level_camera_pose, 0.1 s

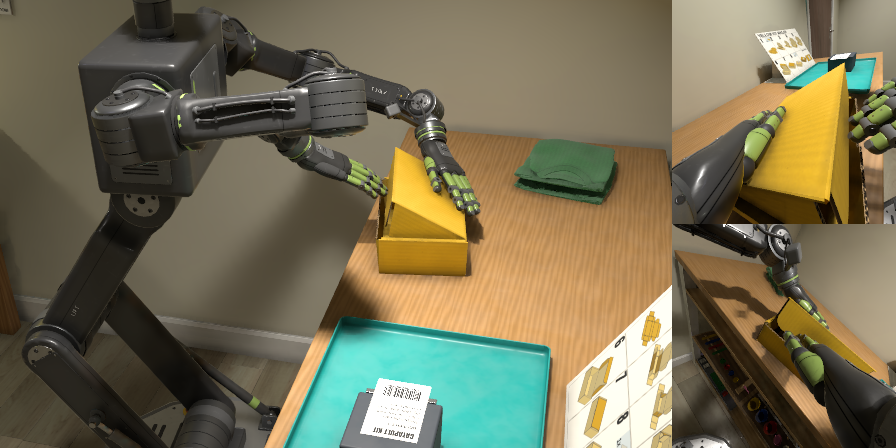R -24 806 1480, 0 99 12, 99 -2 16, 28, tips 56 104 74, 27 143 97, 4 150 104, -18 145 98, -40 123 85. L 170 846 1504, -27 88 -39, -58 18 80, 30, tips 57 -103 74, 26 -143 97, 4 -153 102, -18 -146 97, -40 -121 87. Base. Camera 1732, -1 50 86, 100 2 0
R494702620500599512599498516028t500500500i500500500m500500500r500500500l500500500 L542711626473588461442518580030t500500500i500500500m500500500r500500500l500500500 B500500500

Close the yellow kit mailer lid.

R494702620500599513599498515031m499505494 L542713626475589461443519580028t498500501i500503503r500500501l499498497
